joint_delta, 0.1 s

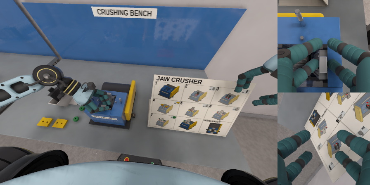R joints 144 80 -109 121 116 -115 15, 331 -332 314, 0 -1 -100, 87 49 0, 36, tips 19 -26 131, 19 26 131, -19 26 131, -19 -26 131. L joints -33 87 32 136 -61 67 -145, 323 179 167, -3 -63 -77, -100 5 0, 6, tips 18 13 130, 19 -10 129, -19 -15 130, -19 13 130. Torso joints 633. Camera 126 6 546, 60 5 -79, 9 -100 0

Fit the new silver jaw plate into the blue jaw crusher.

R500500500500500500500501t500500501i500500500m500500500r500501500 L500499500500500501500519t500508502i500490502m500492501r500510501
